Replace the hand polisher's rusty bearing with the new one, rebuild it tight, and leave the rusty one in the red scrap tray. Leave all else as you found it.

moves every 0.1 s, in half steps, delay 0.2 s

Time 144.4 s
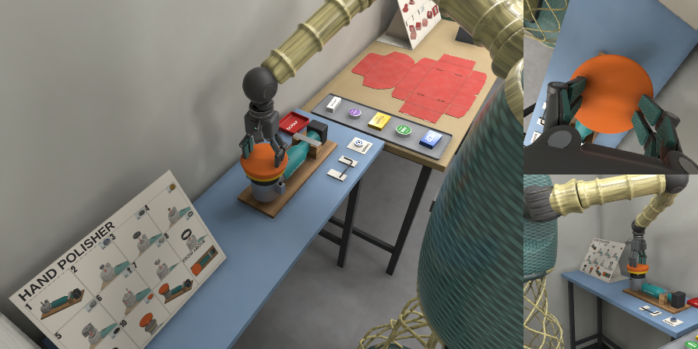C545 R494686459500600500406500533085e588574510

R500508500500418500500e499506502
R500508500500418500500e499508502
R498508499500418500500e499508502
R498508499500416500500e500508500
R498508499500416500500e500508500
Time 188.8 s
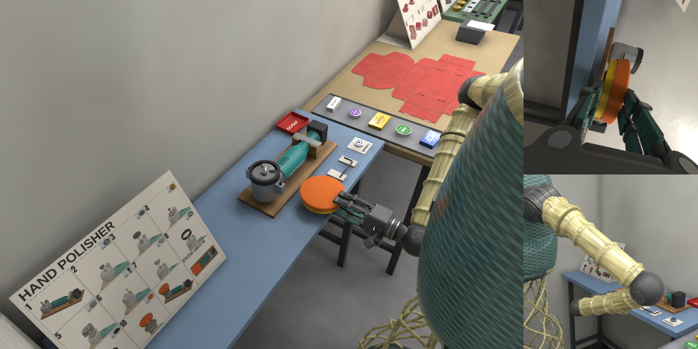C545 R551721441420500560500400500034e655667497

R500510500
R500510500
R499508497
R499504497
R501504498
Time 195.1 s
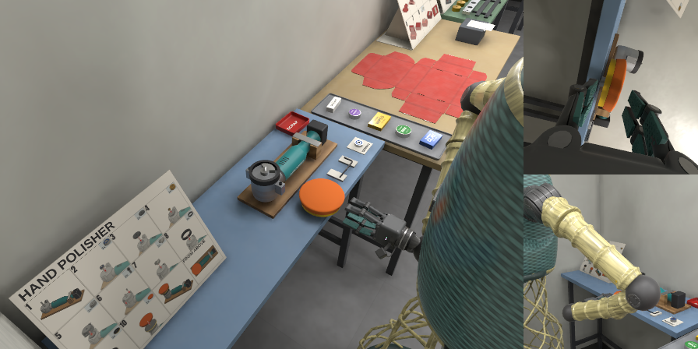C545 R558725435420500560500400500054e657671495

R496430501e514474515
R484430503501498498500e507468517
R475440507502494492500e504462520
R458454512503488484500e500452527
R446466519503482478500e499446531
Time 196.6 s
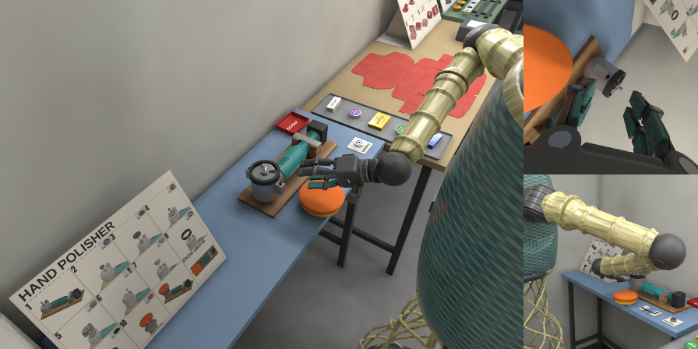C545 R525695447413539531455412485061e654636512

R474494509503482471500e481450515
R474494509505480472506
R474494509505480472500
R475492507502480473505
R475492507503482471500
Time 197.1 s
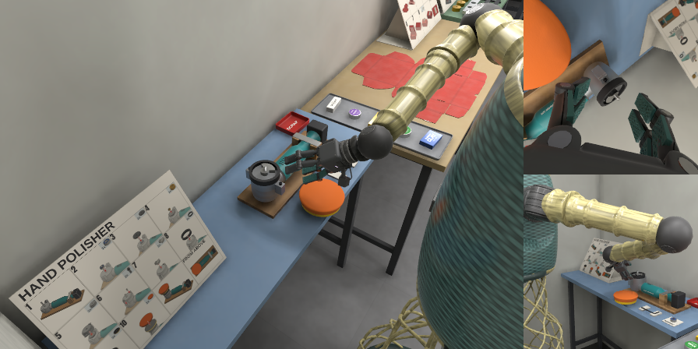C545 R518692450421559518439426472075e649623516

R475492507505482472506
R477492505505480472500
R477494507505480472506
R477492507503482471500
R477492507503482471505e446448504
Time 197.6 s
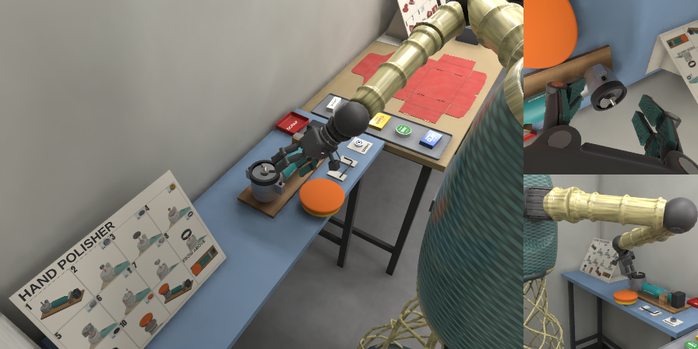C545 R511690451436576507429444457090e638608519

R477490507505482472500
R477490505505480472506
R475490507505480472500
R474490509505482472506
R475494507505482472500
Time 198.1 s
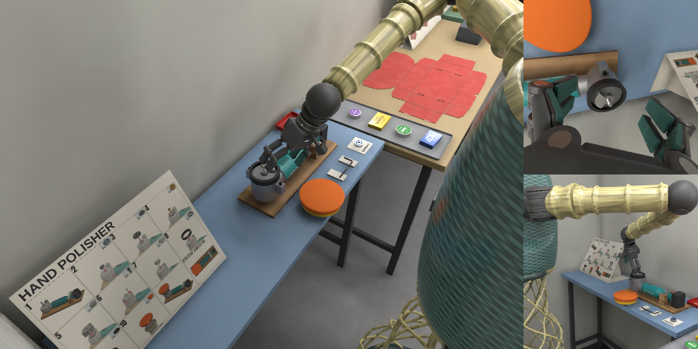C545 R506688454454589501426463444104e622594519

R475496507504482474500
R476502509504482474500
R477508512505482472500
R477516512505482472500
R477520512504482474500
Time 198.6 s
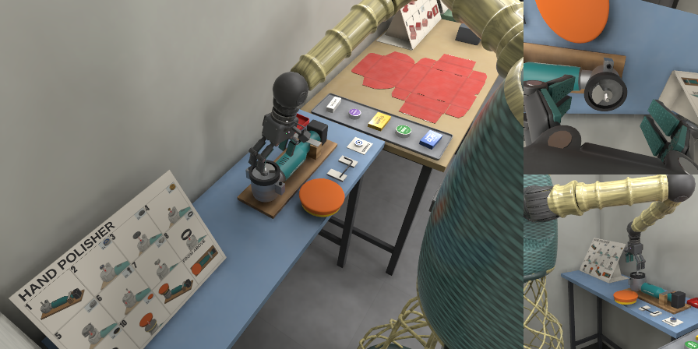C545 R499687456477597499430483430110e605583516

R482518511503484478500
R487512507503490484500
R495506503502496492500
R499500502501498498500
R500498500
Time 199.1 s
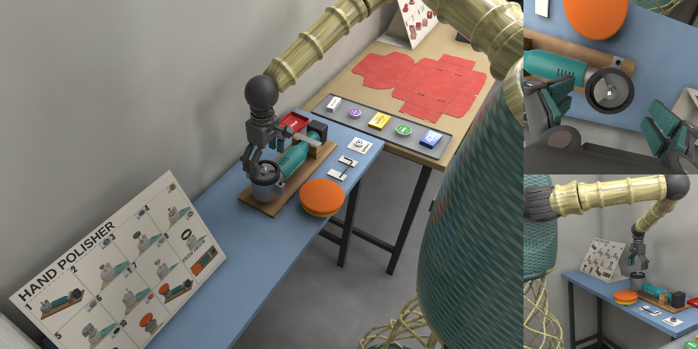C545 R494692459500600500440500420110e589581512

hold
hold
R498508499
R499516497
R501528498
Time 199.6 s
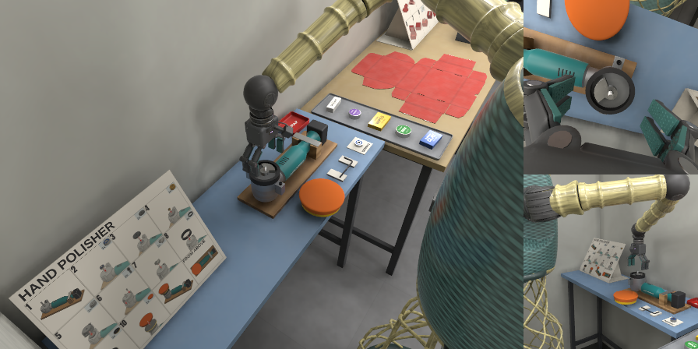C545 R494692459500600500440500420110e588581512

R500534500
R499536502
R500534500e494524500
R500528500e496522501
R500520500
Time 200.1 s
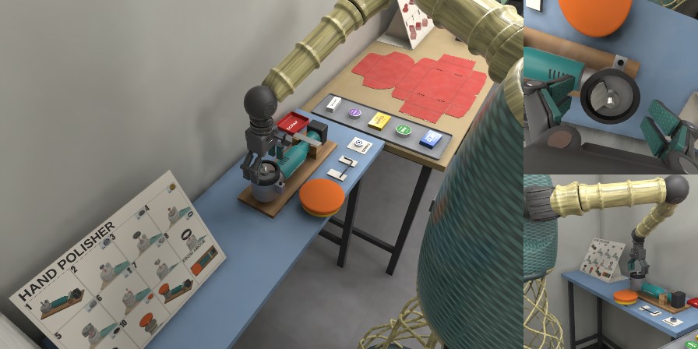C545 R494700459500600500440500420110e586584511

hold
hold
R500498500
R500500500500500500460
R500500500500500500460
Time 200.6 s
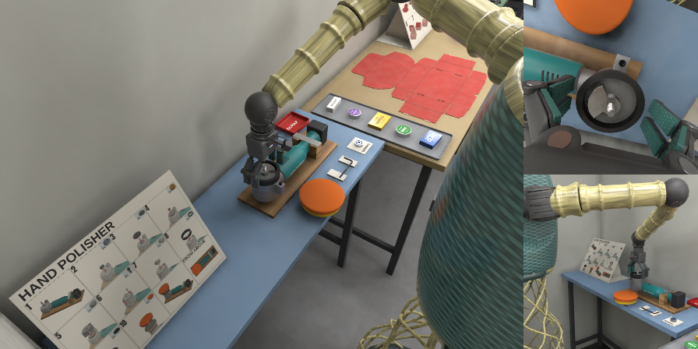C545 R494704459500600500440500420110e585588511

R501500498500500500460
R501498498500500500460
R499500497500500500490
R498500499500500500490
R498500499500500500490
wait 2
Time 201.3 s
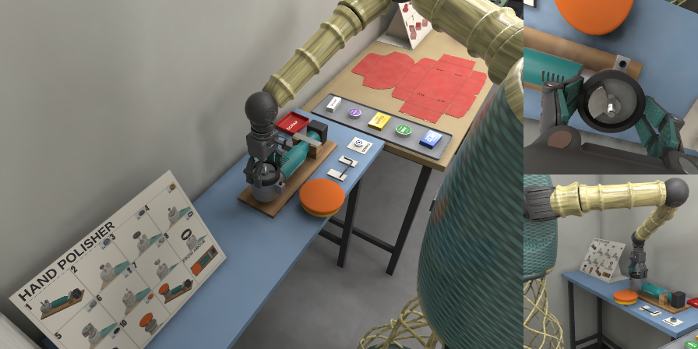C545 R494704459500600500441500420091e585588511

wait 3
R498498499
R500496500
R501494498
R501492498
R499490497
R499488497
hold
R500498500
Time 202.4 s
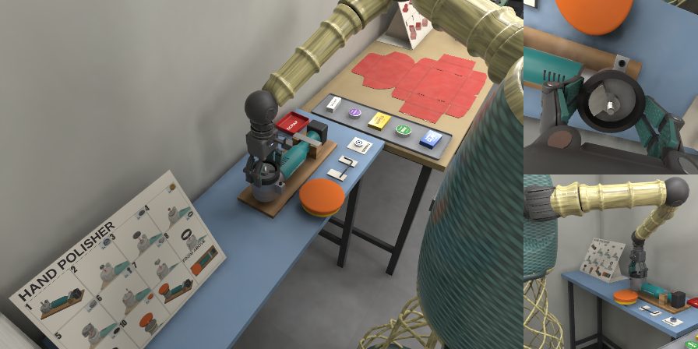C545 R494702459500600500441500420091e586587511

hold
hold
hold
R500488500
R500476500
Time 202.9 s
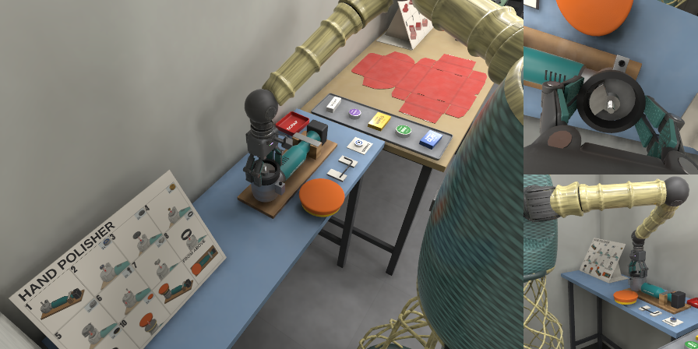C545 R494702459500600500441500420091e586587511

R501462498
R500454492
R492460472
R484476449
R478492424e446500479
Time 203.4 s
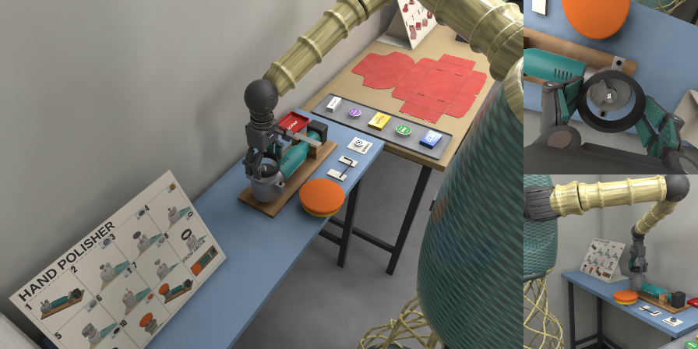C545 R494693458499600500440500420091e588582511

R471500405e431506472
R471506399e423506465
R473508399e422508461
R472508401e425510460
R472508403
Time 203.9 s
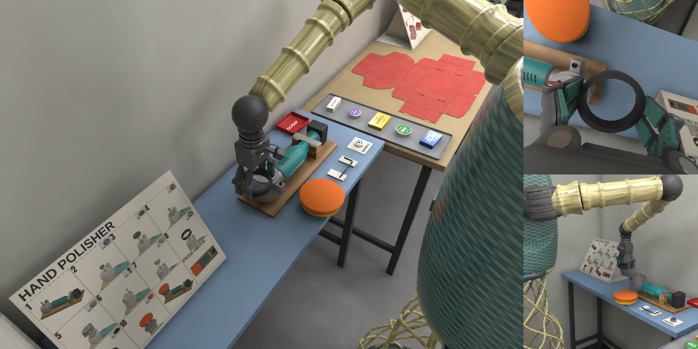C545 R487693436500600500440500420091e572581505

R473508406
R475510404
R478510403
R476512402
R474520408e435526446
